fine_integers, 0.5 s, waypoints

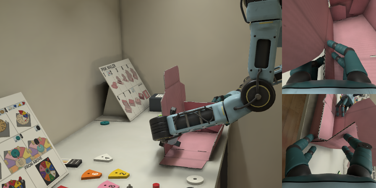R 278 -131 882, 49 73 -46, 52 18 84, 72, tips 19 -45 131, 19 44 132, -19 44 131, -19 -44 131. L 405 104 848, 22 -88 -42, -96 -11 -27, 0, tips 19 2 128, 19 -11 130, -19 0 129, -19 14 130. Base. Camera -57 1260 1263, 44 -88 -20, -90 -44 -4
27786,-13128,88183,11550,23066,15487,7211,1869,-4467,13079,1857,4364,13153,-1857,4429,13132,-1857,-4440,13119,40460,10450,84815,15643,-16542,12730,0,1868,184,12839,1857,-1103,13039,-1857,27,12876,-1857,1355,13005,0,0,0

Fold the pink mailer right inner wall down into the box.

29047,-11600,88533,8303,24462,13983,7156,1865,-4405,13083,1857,4425,13142,-1857,4450,13148,-1857,-4476,13117,40421,10429,84512,15660,-16595,12733,0,1760,-1324,12016,1957,2490,10442,-1757,3037,10371,-1757,-2212,10528,1,-3,0
